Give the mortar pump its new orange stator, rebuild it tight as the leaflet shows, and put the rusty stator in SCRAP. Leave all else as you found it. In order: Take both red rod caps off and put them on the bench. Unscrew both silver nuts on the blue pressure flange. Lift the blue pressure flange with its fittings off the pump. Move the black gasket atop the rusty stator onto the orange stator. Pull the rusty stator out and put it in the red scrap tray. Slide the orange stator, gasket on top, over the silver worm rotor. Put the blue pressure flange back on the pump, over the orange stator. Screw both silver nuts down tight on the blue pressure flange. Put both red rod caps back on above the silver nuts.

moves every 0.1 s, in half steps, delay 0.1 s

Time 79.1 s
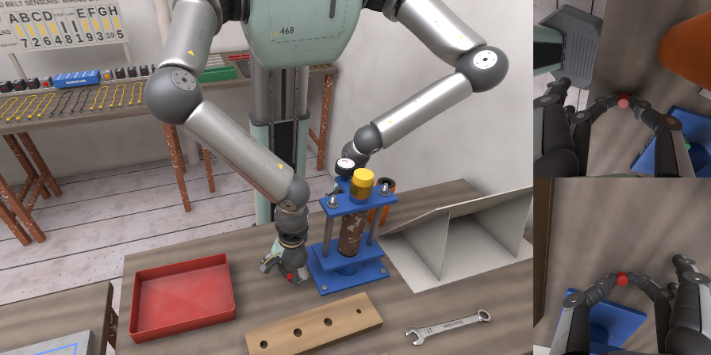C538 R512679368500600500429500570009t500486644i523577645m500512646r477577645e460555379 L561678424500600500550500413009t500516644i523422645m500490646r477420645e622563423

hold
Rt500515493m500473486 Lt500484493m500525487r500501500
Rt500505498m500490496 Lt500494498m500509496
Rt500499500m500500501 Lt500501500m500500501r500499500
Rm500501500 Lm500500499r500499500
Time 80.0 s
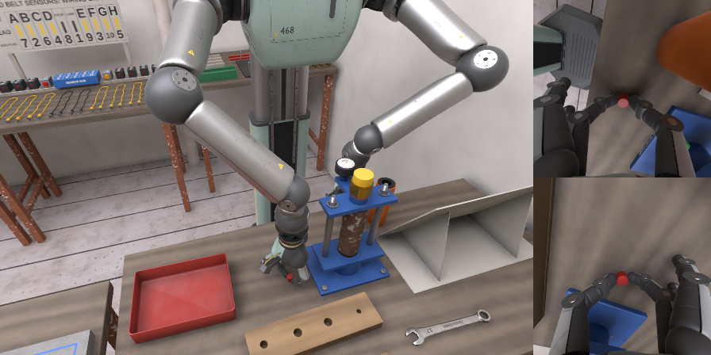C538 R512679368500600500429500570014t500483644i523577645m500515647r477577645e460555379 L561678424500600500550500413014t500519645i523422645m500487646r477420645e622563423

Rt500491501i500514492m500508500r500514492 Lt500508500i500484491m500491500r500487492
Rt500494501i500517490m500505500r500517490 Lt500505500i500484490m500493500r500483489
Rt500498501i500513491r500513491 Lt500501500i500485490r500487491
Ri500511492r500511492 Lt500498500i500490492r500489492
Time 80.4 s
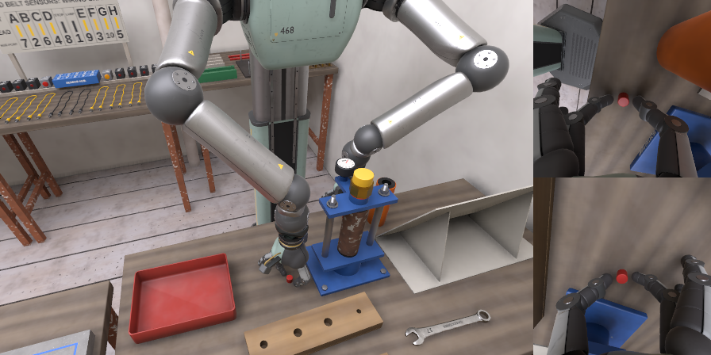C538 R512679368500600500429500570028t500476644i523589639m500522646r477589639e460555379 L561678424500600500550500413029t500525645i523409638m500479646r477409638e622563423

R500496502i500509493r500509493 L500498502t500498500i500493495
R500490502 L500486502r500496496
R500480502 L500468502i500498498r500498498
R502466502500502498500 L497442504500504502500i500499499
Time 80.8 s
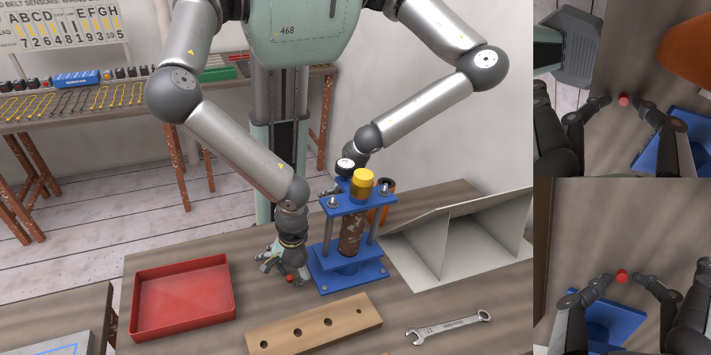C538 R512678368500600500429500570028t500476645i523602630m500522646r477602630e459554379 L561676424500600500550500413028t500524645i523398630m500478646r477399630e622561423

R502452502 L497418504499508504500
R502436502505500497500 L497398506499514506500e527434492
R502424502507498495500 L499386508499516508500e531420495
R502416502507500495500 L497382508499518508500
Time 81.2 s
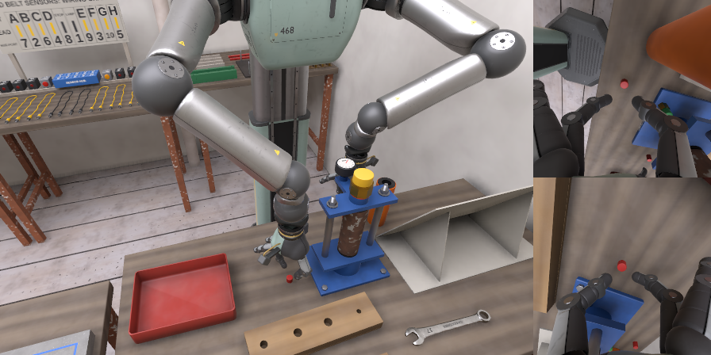C538 R513669368501600501429500571028t500476645i523602630m500522646r477602630e455549378 L560661424497600500544501410028t500524645i523397629m500478646r477397629e627553422

R504412503507500493500 L497382508501518508500
R502412502507500493500 L497382508501520508500
R502412502507500495500 L497382508499520508500
R504414503507500495500 L497382508499518508500
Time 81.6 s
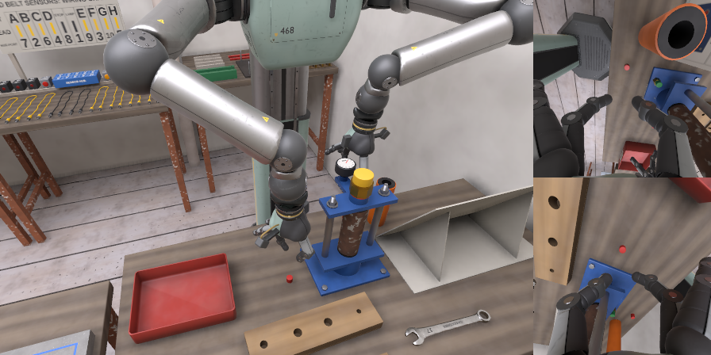C538 R513648368507600507429500571028t500476645i523602630m500522646r477602630e446536377 L560632426490600500529503404028t500524645i523397629m500478646r477397629e635531424

R504418503507500493500 L497390508501516508500e526416526
R502440502e486466502 L497420506501512506500
R500466502504500499500 L495454505501508504500
R502478502502498498500 L497470504502506502500
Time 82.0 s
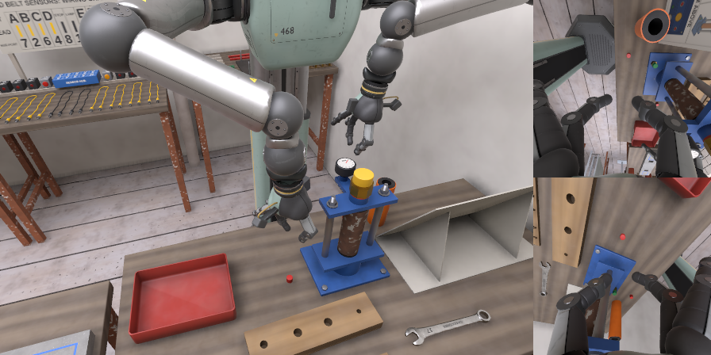C538 R514634368511599510429500571028t500476645i523602630m500522646r477602630e442530378 L559613427485599500520503402028t500524645i523397629m500478646r477397629e639519427

R502480500502498498500 L498472500500504502500e509490507
R502478502502500498500 L498472502500504502500e513514508
R502478502 L495478505500506502500e511576506
R499478504500500498500 L499486504e512612504
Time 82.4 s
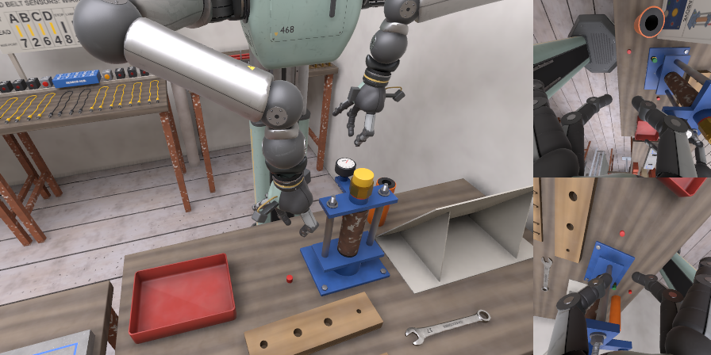C538 R514629368512599512429500570028t500476645i523602630m500522646r477602630e441526378 L559606427484599501516503401028t500524645i523397629m500478646r477397629e641523429

R500478502502500498500 L502492502500500500500e504576503
R500482502
L500500502
R500498502
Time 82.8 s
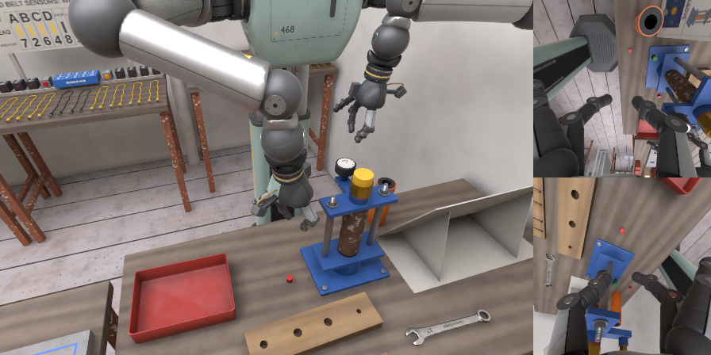C538 R514625368513598513429500570028t500476645i523602630m500522646r477602630e440525379 L559605427483599501515504401028t500524645i523397629m500478646r477397629e642532430

hold
hold
R500498502
R502494502 L500498498
R507482505500500498500 L505496479500506502500e511486510
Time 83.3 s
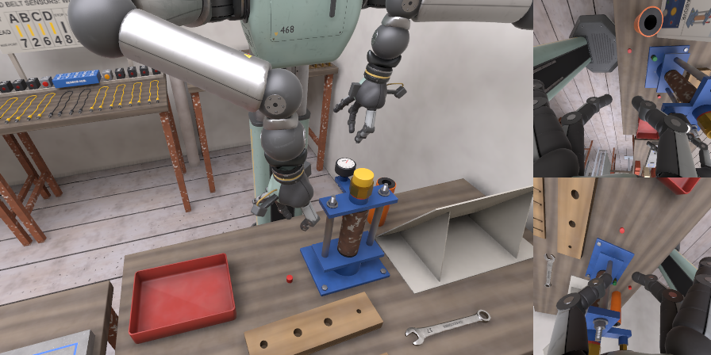C538 R514625368513598513429500570028t500476645i523602630m500522646r477602630e440525379 L559605427483599501515504401028t500524645i523397629m500478646r477397629e642532430

R519468507503500496500 L509494453499512506500e522470517
R531448511507500493500 L516490421499520510500e525444524
R543432512509498491500 L521486398498524512500e511426518
R551422514509498491500 L526484382498528514500e501442508
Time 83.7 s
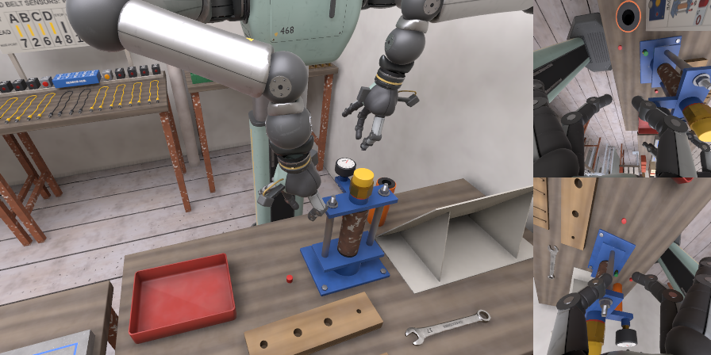C538 R520617369517597516429500570028t500476645i523602630m500522646r477602630e441522379 L561603414479598503503504400028t500523645i523397629m500478646r477397629e645525433

R554432516509500491500 L525490384498530516500e494478497
R558470517509500491500 L523508386498530516500
R552514516509500491500 L521530402496528514500
R531534511 L513548439497518508500
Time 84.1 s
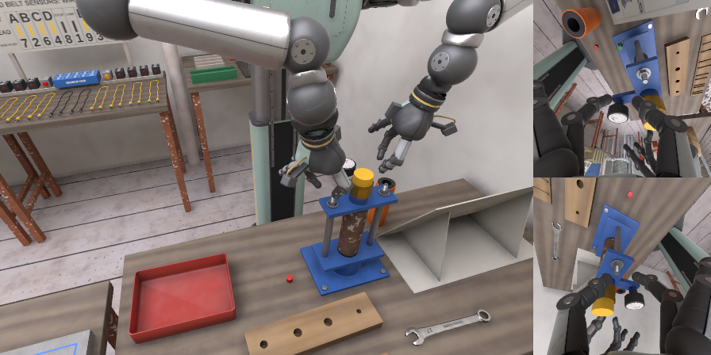C538 R532607373522595523429500570028t500476645i523602630m500522646r477602630e446518378 L566603389469595508481502402028t500523645i523397629m500478646r477397629e643518432

R511534506 L504554472497508504500
R501530504 L499544496
R497522506 L499530506
R497512506 L499516506498500500500e498518498
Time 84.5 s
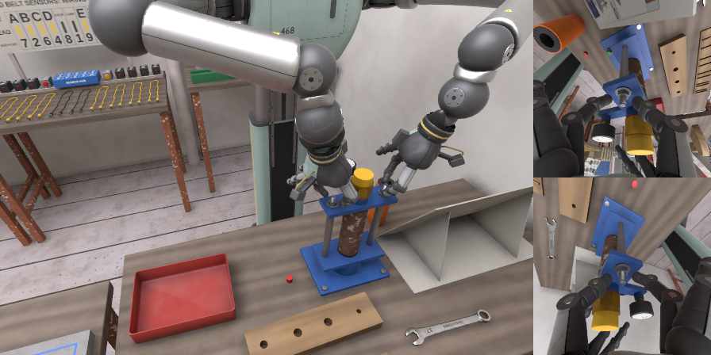C538 R535615373524594525429500570028t500476645i523602630m500522646r477602630e449523377 L568614382467594509475501403028t500523645i523397629m500478646r477397629e640524428

Le498510498
R500500500
hold
hold
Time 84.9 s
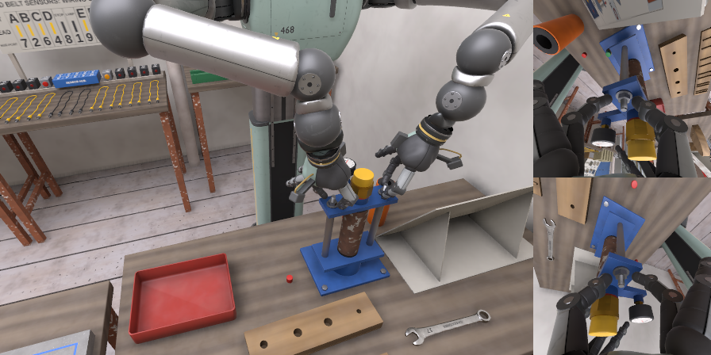C538 R535616373524594524429500570028t500476645i523602630m500522646r477602630e449524377 L568615383466594509475500403028t500523644i523397629m500478646r477397629e641526429

Rm500501500 L500500502t500501501
Rt500504500m500497500 Lt500497500m500503500
Rt500505500m500496500 Lt500496500m500504500
Rt500505500 Lt500496500m500504500
Rt500505500m500496500 Lt500496500m500504500
Rt500505500m500496500 Lt500496500m500504500
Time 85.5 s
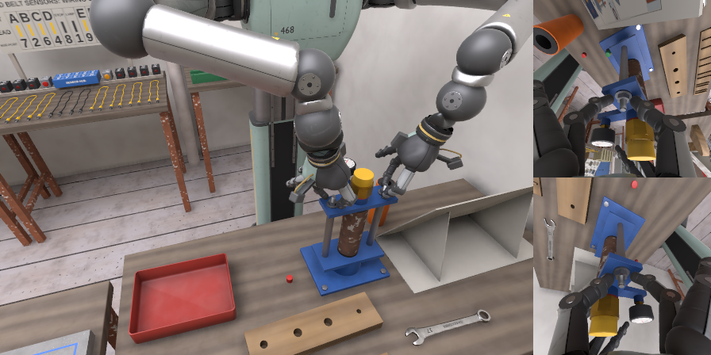C538 R535616373524594524429500570022t500480645i523602630m500519646r477602630e449524377 L568615382466594508475500403022t500521645i523397629m500481646r477397629e641526429

Rt500505500m500496500 Lt500496500m500504500
Rt500501500m500496500 Lt500496500m500504500
Rm500496501 Lt500501500m500505500
Rt500502499m500499500 Lt500501500
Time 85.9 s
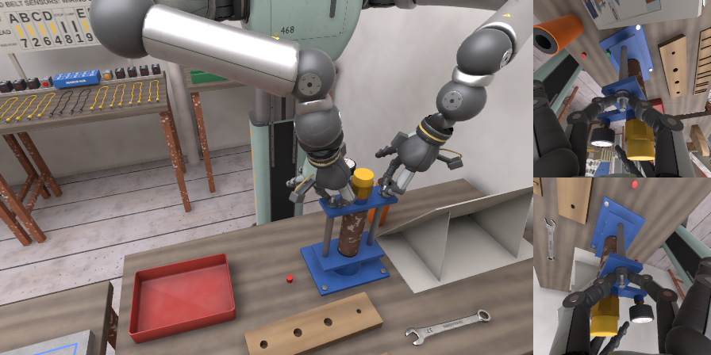C538 R535616373524594524429500570014t500483645i523602630m500515646r477602630e449524377 L568615382466594508475500403015t500518645i523397629m500485647r477397629e641526429

Rt500511496i500498502m500487495r500498502 Lt500494498i500501501m500508497r500501501
Rt500520492i500494505m500475487r500494505 Lt500485494i500506505m500519490r500506505
Rt500524488m500469481 Lt500477490m500529483
Ri500494505r500494505 Lt500477489i500506505m500530482r500506505
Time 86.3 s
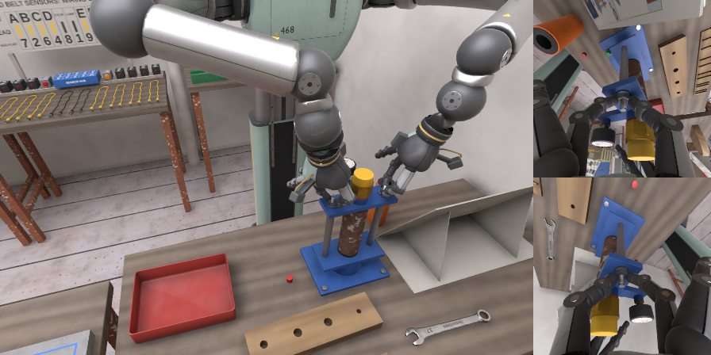C538 R535616373524594524429500570010t500485645i523599632m500513646r477599632e449524377 L568615383466594508475500403012t500517644i523400631m500488646r477400631e641526429

Rt500518491i500494505m500474486r500494505 Li500506505r500506505
R498504502500496500500i500493505m500473485r500493505 L499500504500498500500i500506505r500506505
R498506502500492500500t500519490m500472484 L499500504500494500500t500478490i500507505m500531482r500507505
R498506502498492500500 L502500502500492500500i500506504r500507504
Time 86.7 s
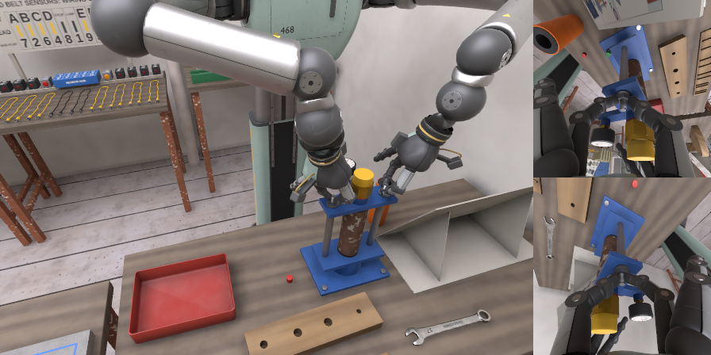C538 R535615373524594525427500569004t500488643i523591638m500510645r477591638e450524376 L568615382466594508476500403011t500516644i523407637m500488646r477407637e641526429

R498506502498492500500i500496503r500496503 L502500502500490500500
R498506502498484500500i500495503r500495503 L501500504500484498500i500504502r500505503
R498506502500474500500 L501500504500476498500i500504502r500507504
R498508502500468500500i500499500r500499500 L501500504500468500500i500504502
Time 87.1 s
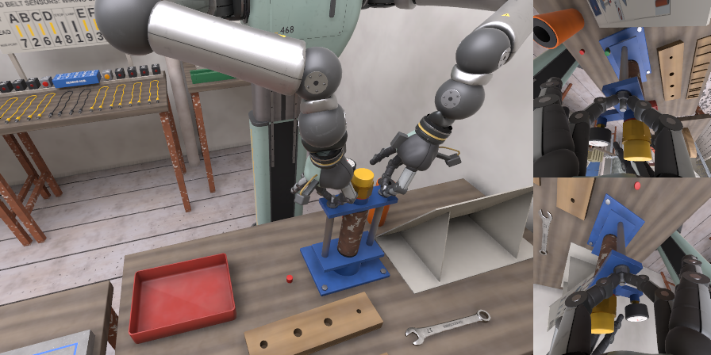C538 R535615373520594528419500559004t500488643i523585642m500510645r477585642e453523376 L568615382466594504488500401010t500516644i523414641m500488646r477415642e642527430

R498506502498464500500i500499500r500499500 L501500504500462500500i500505502r500504502
R500506502498462500500i500498501r500498501 L501500506500460500500
R500508502498460500500i500496502r500496502 L499500504500460500500i500505502r500502501
R500508502498460500500 L499500504500462500500i500504502
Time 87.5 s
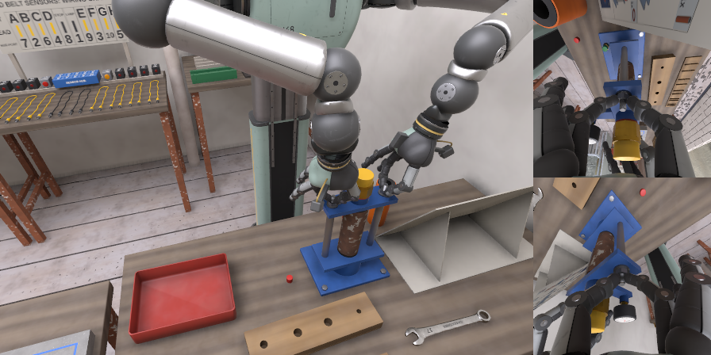C538 R535615373513594532408500538003t500489643i523584642m500510645r477584642e459521375 L568615383466594496513500401010t500516644i523419643m500488646r477419644e645529433

R500508502498460500500 L499502504500466500500
R500508502498470500500i500497501r500497501 L499506504500476500500t500484493m500525486
Lt500484492m500526485
Lt500483491m500527484
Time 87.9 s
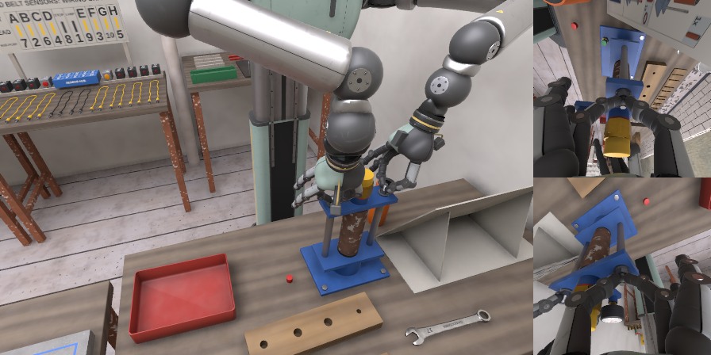C538 R535615373505594534401499516004t500489643i523580644m500510645r477580644e467518375 L568614383467594489533500405004t500513643i523422645m500491644r477420645e647530436

Ri500498501r500498501
R498500500500500500500 L498500500500500500500
hold
hold
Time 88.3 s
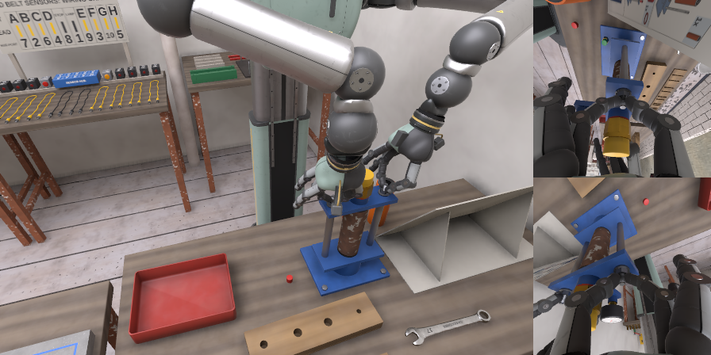C538 R535615373504594534401499516004t500489643i523578645m500510645r477578645e468517375 L568614383467594489533501405004t500512643i523422645m500491644r477420645e647531436

R498500502
hold
R498498502500500500500 L498498502500500500500
hold
hold
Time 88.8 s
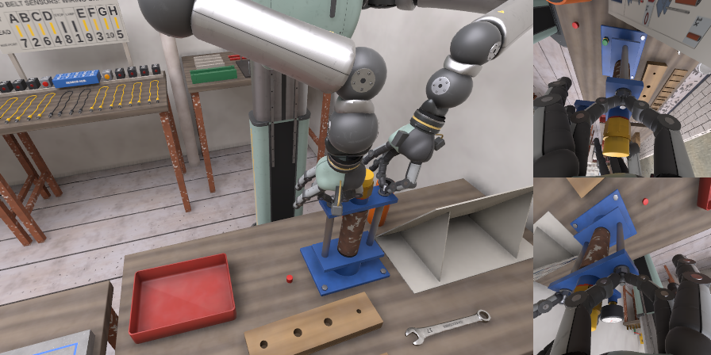C538 R535615373504594534401498516004t500489643i523578645m500510645r477578645e468517375 L568614383467594490533501405004t500512643i523422645m500491645r477420645e647530436

hold
R498500502t500513495m500480490 L498500502t500488495m500519490
R497504504499498496500t500503499m500495498 L500504502t500497499m500505498
R495506503t500499500m500501500 L500506502498498498500t500501500m500499500
hold
Rt500499499m500502500 Lt500501500m500499500
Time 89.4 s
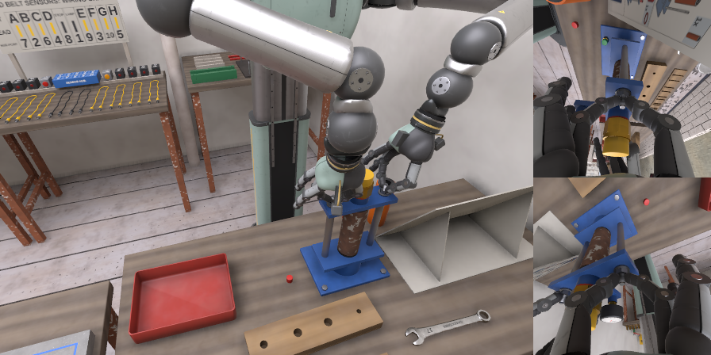C538 R535615373505594534401500515006t500487644i523578645m500510645r477578645e468517375 L568614383467594489533500406006t500514643i523422645m500490644r477420645e647530436

R497506504 Lt500501500m500498501
Rt500497500m500506501 Lt500504500m500495501
Rt500491501i500510495m500512502r500510495 L499506504t500511501i500490495m500488502r500490495
Rt500485501i500514492m500518502r500514492 Lt500517501i500484491m500481502r500486492
Rt500480501i500514492m500518502r500517489 Lt500522501i500484490m500478501r500487492
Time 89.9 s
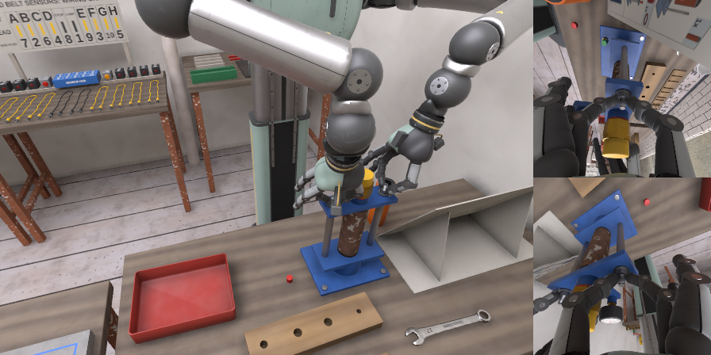C538 R535615373505594534401500515014t500484644i523579645m500515645r477579645e467518375 L568614383468594489533500406014t500517643i523421644m500486645r477418644e647531436

Ri500513491m500513501r500513491 Lt500516501i500487491m500485501
Rt500488500i500512491m500510500r500512491 Lt500515501i500489492m500489501r500490492
Rt500490500i500509493m500509500 Lt500510500m500492500
Rt500492500i500506495m500508500r500505496 Lt500506500i500496496m500494500r500493494
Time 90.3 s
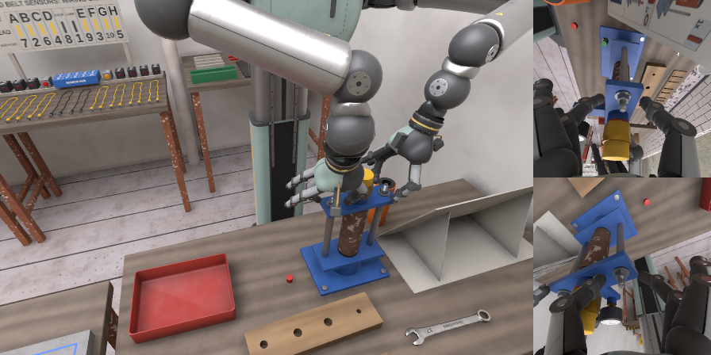C538 R535616373505594534401500515049t500466645i523596634m500533647r477597633e467518375 L568615383468594489533500406054t500537645i523402633m500465647r477405636e647531436

Lt500502500r500496496
Li500499499
Li500498498r500496497
hold
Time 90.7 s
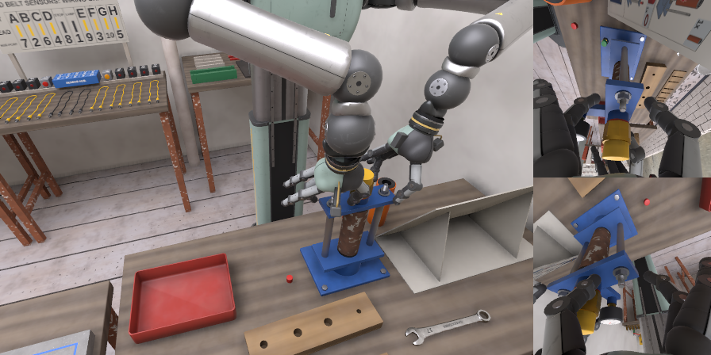C538 R535616373505594534401500515063t500459645i523602629m500540647r477602630e467518375 L568615383468594489533500406065t500542645i523401632m500460647r477401632e647531436

R495498503496502499500 L499498504498506498500i500496496
R490500502488510496500 L497498510493522491500i500496496r500499499
R483500504482518495500 L496498514488536484500
R479500505481522495500 L493500517487542482500
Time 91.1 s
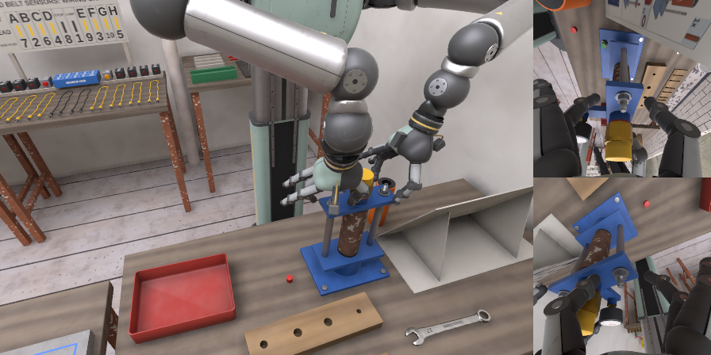C538 R534616373508596528402502520064t500458645i523602629m500540647r477602630e461518375 L568615384470595489523496403065t500542645i523401632m500460647r477397629e646529434

R481500505479522495500 L493502517487542482500
R483502504478522497500 L495502518489542482500
R485504504478520497500 L497502518489544482500
R485504504479520495500 L498502516487544482500
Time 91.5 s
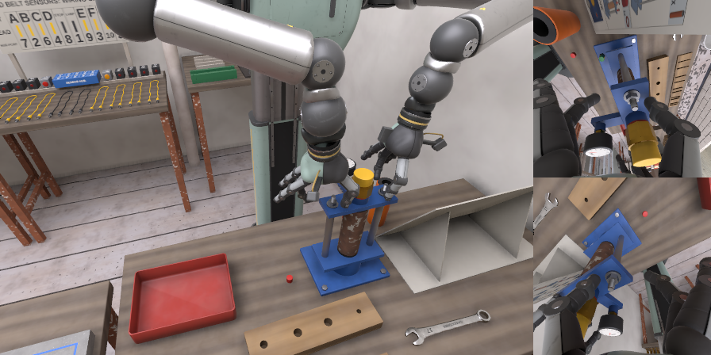C538 R531616373514598513406508533064t500458645i523602629m500540647r477602630e453518376 L567615387479597488494487401065t500542645i523401632m500460647r477397629e644527431

R483502504479522495500 L495502518487542482500
R483502506479522495500 L497502518487542482500e480482483
R481502507482518497500 L499502520488536484500
R476502511490510499500 L504502525493520491500
